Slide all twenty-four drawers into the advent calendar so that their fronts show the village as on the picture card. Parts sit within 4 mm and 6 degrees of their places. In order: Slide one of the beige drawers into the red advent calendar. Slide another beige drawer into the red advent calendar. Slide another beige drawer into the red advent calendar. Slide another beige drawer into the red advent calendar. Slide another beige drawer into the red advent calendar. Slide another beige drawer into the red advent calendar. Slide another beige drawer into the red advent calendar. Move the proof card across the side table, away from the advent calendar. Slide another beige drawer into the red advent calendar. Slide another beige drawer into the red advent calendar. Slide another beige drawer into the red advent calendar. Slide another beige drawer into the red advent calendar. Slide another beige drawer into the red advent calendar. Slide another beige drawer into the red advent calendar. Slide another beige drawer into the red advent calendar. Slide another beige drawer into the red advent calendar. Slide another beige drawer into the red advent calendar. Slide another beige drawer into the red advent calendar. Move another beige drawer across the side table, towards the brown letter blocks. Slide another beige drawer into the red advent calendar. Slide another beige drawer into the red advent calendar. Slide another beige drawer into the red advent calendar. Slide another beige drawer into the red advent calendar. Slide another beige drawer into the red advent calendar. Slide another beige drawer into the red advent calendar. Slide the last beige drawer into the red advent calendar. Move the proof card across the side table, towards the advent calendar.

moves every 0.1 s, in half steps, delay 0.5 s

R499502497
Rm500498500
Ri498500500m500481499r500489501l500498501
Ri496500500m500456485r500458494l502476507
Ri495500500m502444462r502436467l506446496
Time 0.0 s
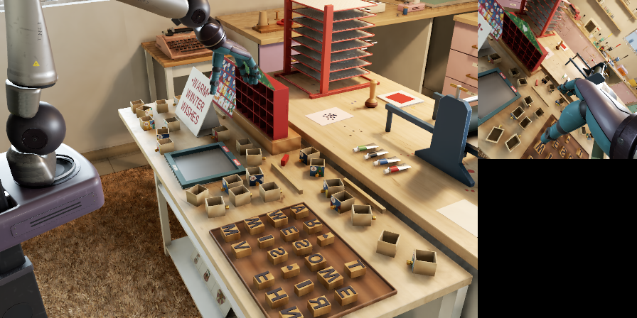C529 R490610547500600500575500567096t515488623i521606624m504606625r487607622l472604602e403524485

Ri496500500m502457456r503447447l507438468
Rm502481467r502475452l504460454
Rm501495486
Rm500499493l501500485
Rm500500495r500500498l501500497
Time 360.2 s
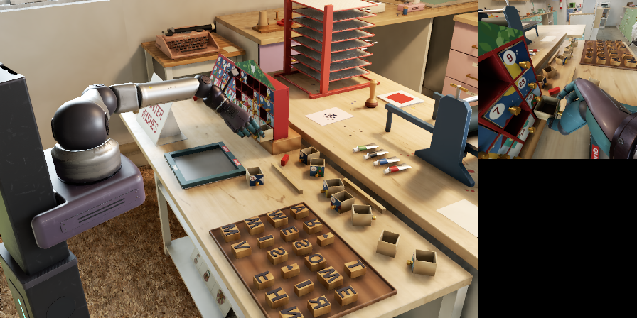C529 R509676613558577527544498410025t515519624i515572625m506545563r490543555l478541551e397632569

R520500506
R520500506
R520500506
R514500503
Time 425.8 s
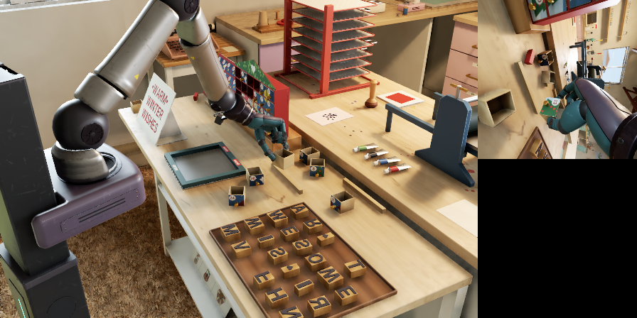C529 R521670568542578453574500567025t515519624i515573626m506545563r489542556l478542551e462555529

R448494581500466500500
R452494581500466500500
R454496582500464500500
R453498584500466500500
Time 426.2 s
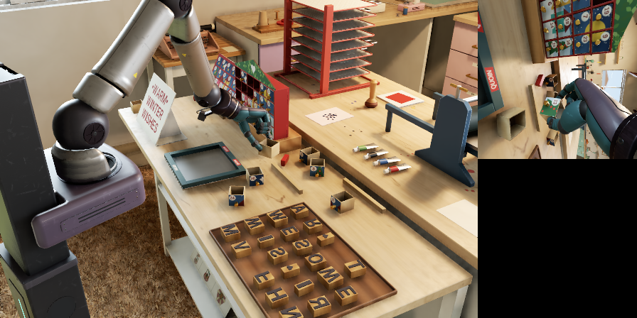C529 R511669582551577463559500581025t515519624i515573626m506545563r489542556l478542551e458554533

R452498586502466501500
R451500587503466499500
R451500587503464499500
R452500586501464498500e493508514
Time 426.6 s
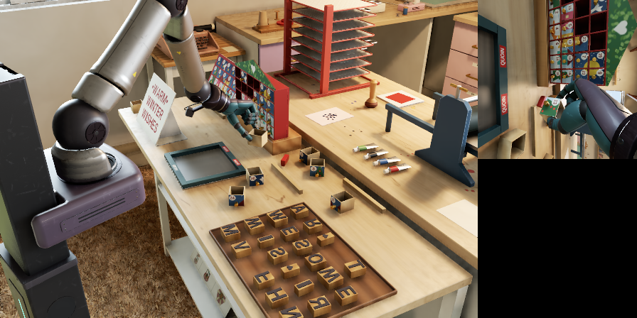C529 R503668597558577473542500591025t515519624i515573626m506545563r489542556l478542551e455555536

R454498586500464500500
R454500586500466500500
R456500586502466501500
R457496584503466499500
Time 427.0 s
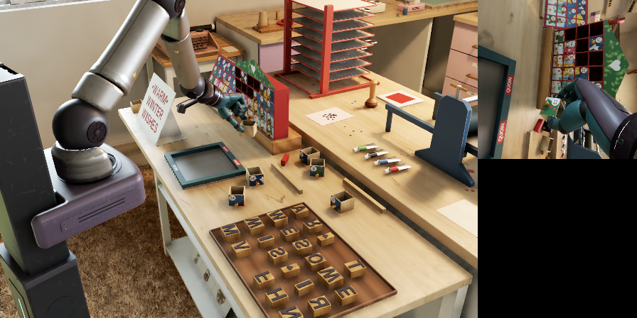C529 R495668613562577486523500597025t515519624i515573626m506545563r489542556l478542551e453558540

R457494584503464499500
R458494586500464500500e487516520
R460498587500466500500
R467496587502466501500
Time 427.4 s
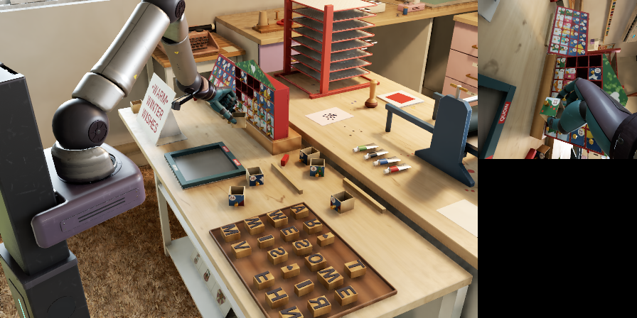C529 R487668629564577498502500600025t515519624i515573626m506545563r489542556l478542551e452561544

R472496582503468499500t502513498r500501500
R479496577502470501500
R485500569500474500500
R495498563503478499500
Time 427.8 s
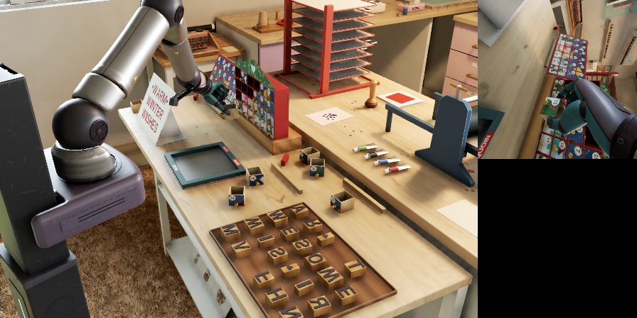C529 R480667644563577511482500598025t515519624i515573626m506545563r489542556l478542551e451565549

R504496554503482499500
R517494542503488499500
R523496530
R526498520
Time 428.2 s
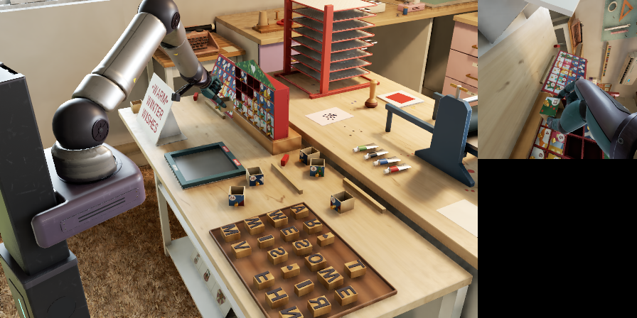C529 R477666659560577522465500594025t516519624i515573626m506545563r490543556l478542551e444571555

R522500509
R513502502
hold
hold
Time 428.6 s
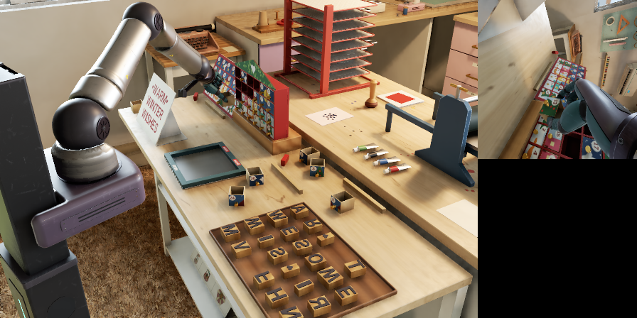C529 R479666668558576527458500591025t516519624i515573626m506545563r490543556l478542551e434577562

hold
hold
hold
R502502492
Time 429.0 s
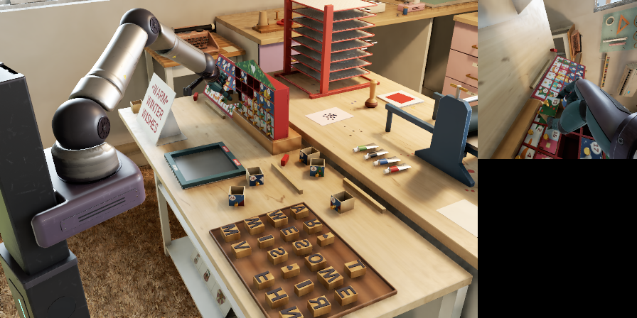C529 R481665670558576528457500590025t516519624i515573626m506545563r490543556l478542551e432580564

R501502489
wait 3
R502500496
R505500498499500497500
R509498500497500496500t500512498
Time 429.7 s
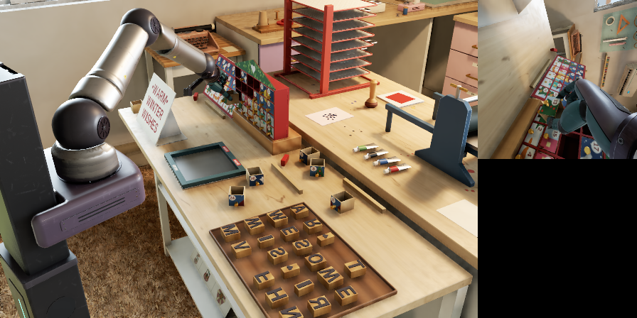C529 R482666669558576528457500591025t516519624i515573626m506545563r490543556l478542551e433579563

R506498501
hold
hold
hold
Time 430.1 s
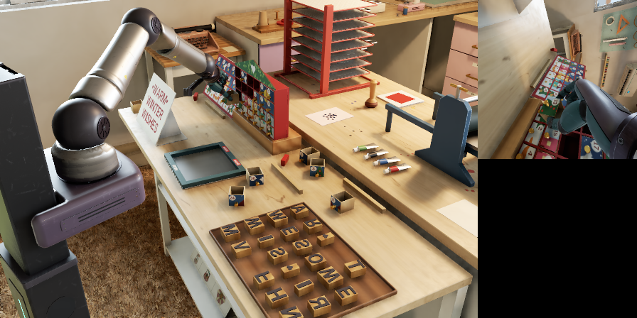C529 R482666669559576528458500591025t516519624i515573626m506545563r490543556l478542551e433579564

hold
R502500496
R505498498
R507498499
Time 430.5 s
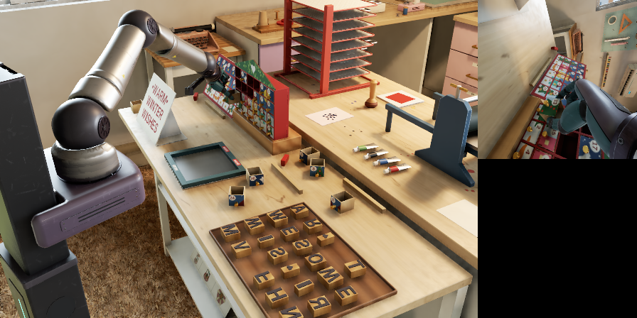C529 R483665670560576527458502591025t516519624i515573626m506545563r490543556l478542551e431581565

R507500499
R507500499
R509500500
R513500502501500503500
R515502501
R515502501
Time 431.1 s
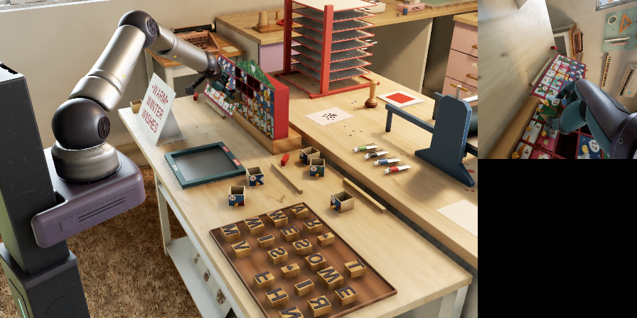C529 R484665670560576527458502591025t516519624i515573626m506545563r490543556l478542551e431582565

R514500503500500500500
R514500503
R514500503
hold
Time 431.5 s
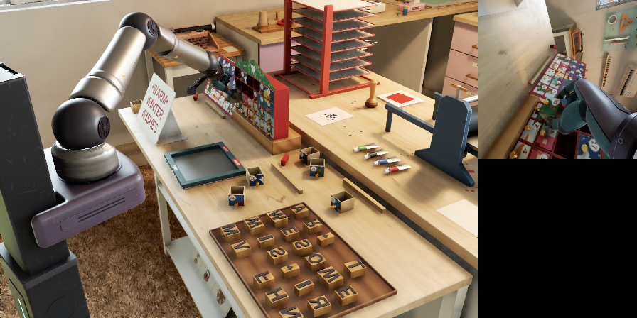C529 R485665671559576527458501591025t516519624i515573626m506545563r490543556l478542551e432583565

hold
hold
hold
hold
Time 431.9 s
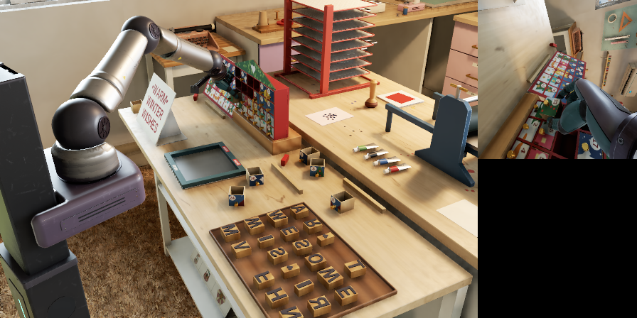C529 R488665672559576526457501591025t516519624i515573626m506545563r490543556l478542551e432586566

hold
R501500498
hold
hold
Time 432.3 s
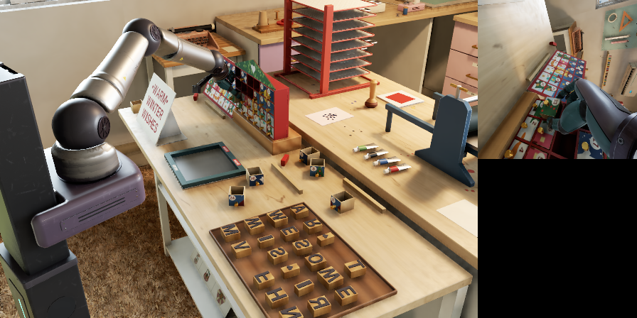C529 R489665672559576526458501591025t516519624i515573626m506545563r490543556l478542551e432586566

hold
Rt500509498i501491498
Rt500503500i500497500
Rt500499500i500501500
Rt500497500i500503500
Rt500495500i500505500
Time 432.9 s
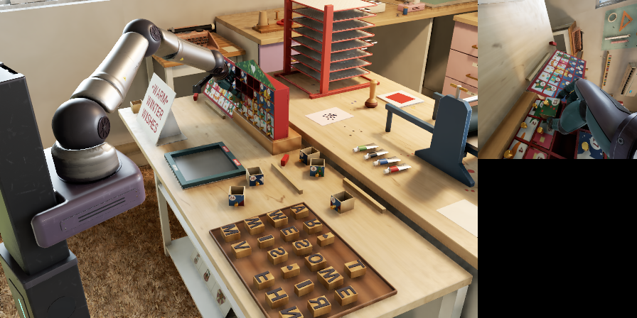C529 R489665673559576526458501591025t516519624i515573626m506545563r490543556l478542551e432587566

Rt500494500i500507500m500499505r500498503l500499504
Rt500497500i500505500m500498507r500499503l500499503
R500500496m500499508r500498506l501498506
Rm500499507l500499503
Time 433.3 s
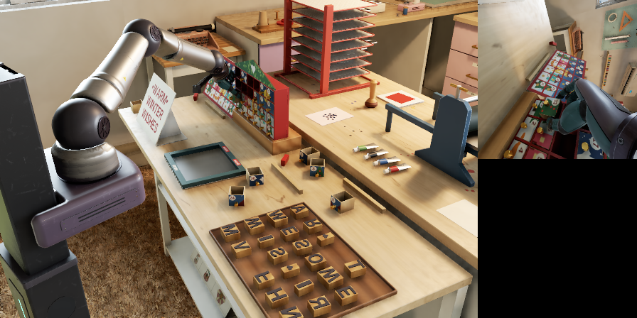C529 R489665673559576526458501591028t516517625i515575626m506545563r490543556l478542551e432587566

R493502492504500493500
R486506488510500485500m500500503r500500502l500500502e509462487
R478510482511500479500r500500502
R477526475506500480500
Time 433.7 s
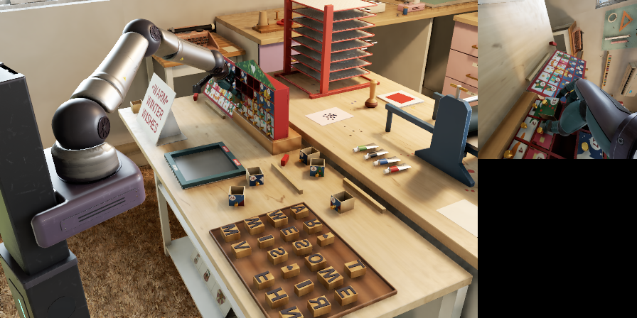C529 R489665673559576526458501591035t516513624i515581626m506544569r490542560l478540554e432587566

R477524475502500483500r500500502l501500502
R479504485506500483500e609498450
R479488492511498483500
R480484494513498484500r500499501
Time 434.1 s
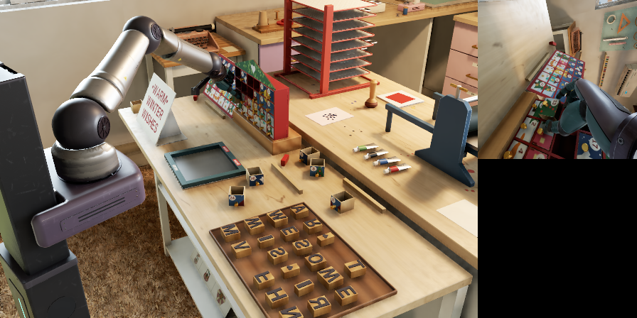C529 R487665672564571529458500591034t516513624i515581626m506543574r490541563l478540557e435583564

hold
R491496495505500494500
R497500496
Rt500502500i500498500
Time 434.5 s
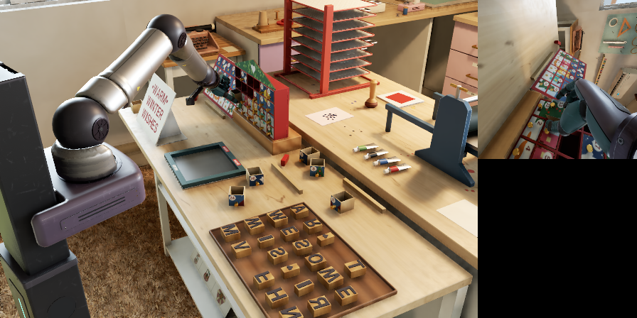C529 R485667669571563531458503591034t516513624i515581626m506544574r490541565l479539559e454583557

Rt500503500i500497500
R499502497t500501500i500499500
R497502496t499502500i500497500
Rt499501500
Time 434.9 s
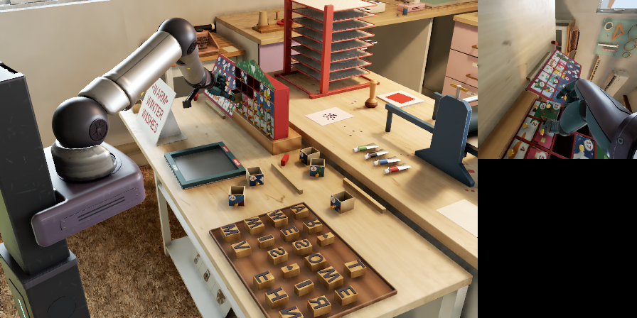C529 R483666669574559533458501591034t516513624i515581626m506544574r490540566l479539559e457584555

R499502497t500511500i500487500
R502500496t500512500i500487500
R504500497t500511500i500488500
Ri500496500
Rt500504499i500493498r500500499
Rt500504500i500499500r500501500
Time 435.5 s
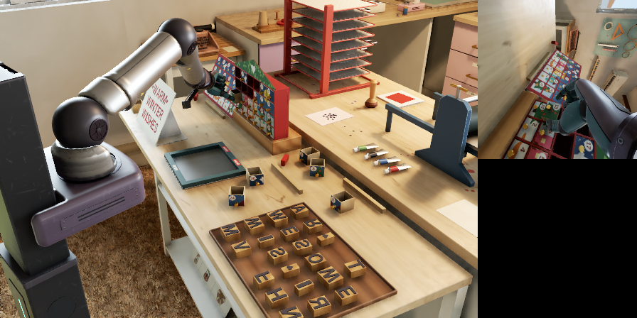C529 R483666669574559533458501591030t515515624i515577626m506544574r490540566l479539559e457584555

Rt500503499i500495499
Rt500499500i500502500
R505502498t500501500i500501500
R513502502
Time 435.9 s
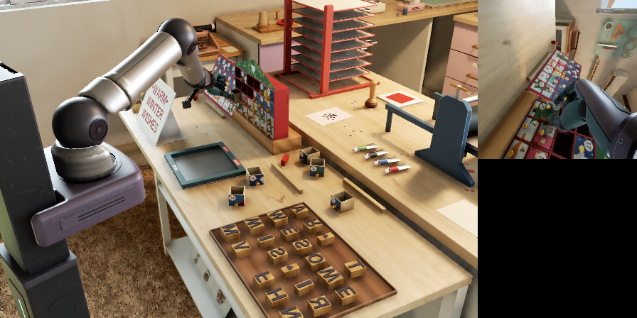C529 R483666670574559533458501591012t515527625i515564626m506544574r490540566l479539559e457584555

R521502506r500499500
R527500509
R529498508
R528498507
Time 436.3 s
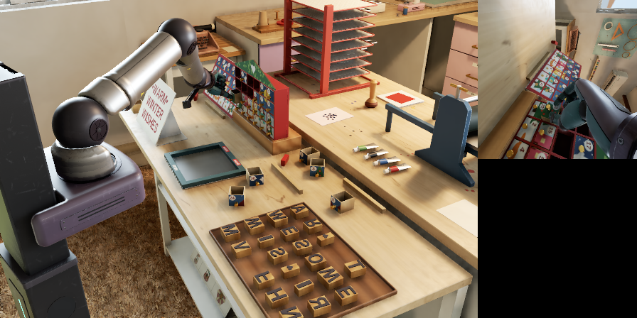C529 R483666670574559533458501591008t515529624i516562625m506544574r490541566l479540559e457585555

R522500505
R516502504
R509502500
Rt499500500
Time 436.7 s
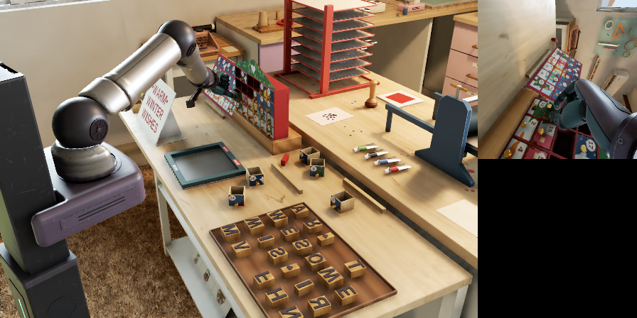C529 R487666672574559533458501591007t515531624i516563625m506544574r490540566l479540559e456586556

hold
hold
Rt498500500i499502500
hold
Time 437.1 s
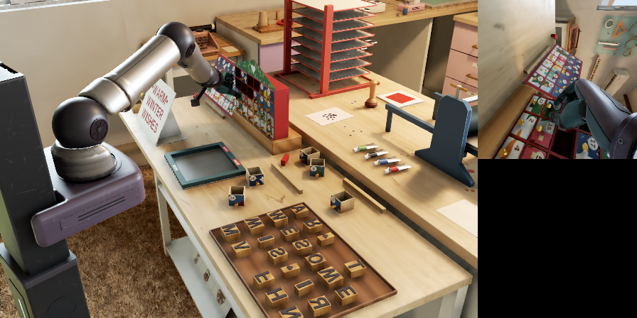C529 R490666673574559533458501591007t516531624i516562625m506544574r490540566l479540559e455587557

R503502495t498499500i499503500
R494500490500498500500i499503501
R482496486500496500500t497496500i498505501
R468486479499494502500i499505501
R459476475498490504500t500495500i500504500
R455466468496488507500
R455462466494486512500t501495500i500504499
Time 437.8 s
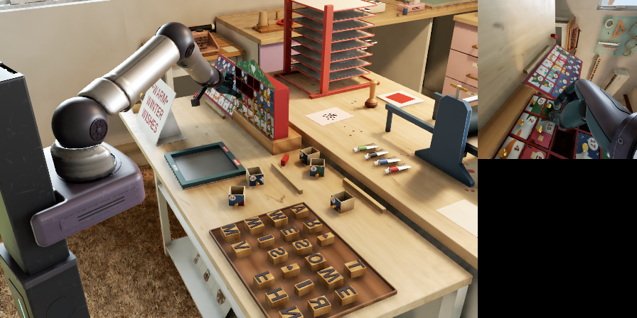C529 R490666673574559533458501591008t516531624i515563625m506544574r490540566l479540559e456587557

R451454464491484518500t501496500
R449450463486484522500t501494500i500506500
R449446463484484528500
R451444464480486530500t500494500i500506500
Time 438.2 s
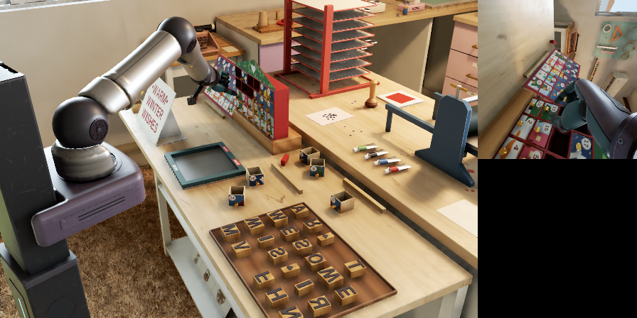C529 R484662670571560536454502589015t514526624i515568626m506544574r490540566l479540559e457581554

R459444461479490532500
R463448459477492533500t500495500i500505500
R468454461475494532500i500503500
R472460468476496530500t500496500i500503500
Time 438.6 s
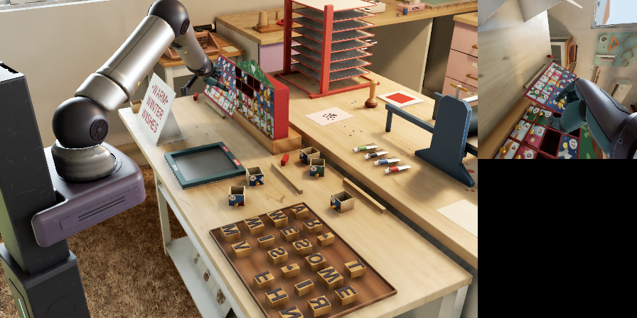C529 R475655665560571538445501583023t515520624i515574625m506544574r490540566l479540559e449568552

R473466473477496528500i500502500
R474470476478498525500t500497500i500503500
R475474478481498524500i500502500
R479476480482498522500i500502500
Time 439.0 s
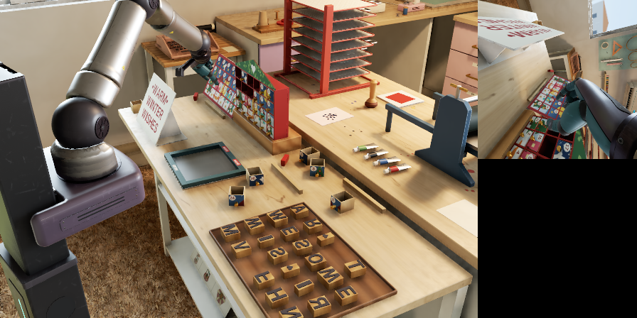C529 R468646659543585532440500580031t515515624i515579625m506544574r490540566l479540559e434559552

R481478484485500521500t500499500
R486482484486500518500t500499500i500501500
R488484485487500516500
R491488487489500512500t500499500
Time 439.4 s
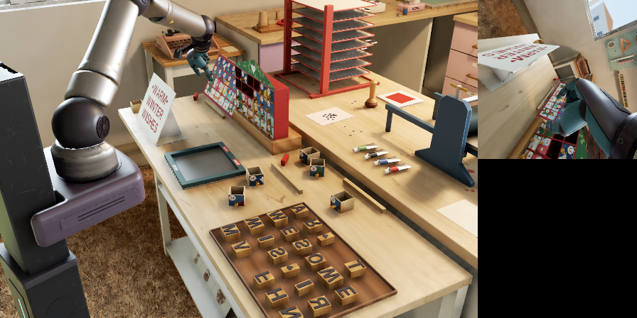C529 R462640655528593521439501579036t515512624i515582625m506544574r490540566l479540559e431558552

R495492488
hold
hold
hold
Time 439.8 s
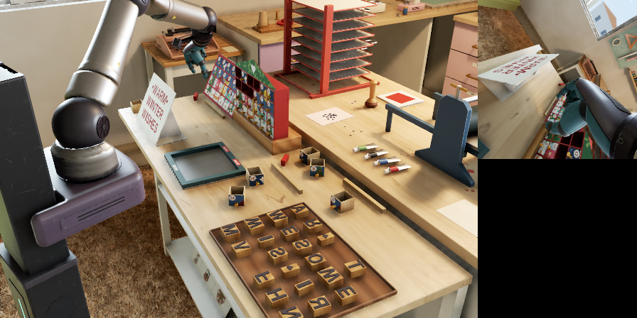C529 R459637652518598513438500579037t515511624i515583625m506544574r490540566l479540559e432558552

hold
hold
R499502497
R498502499
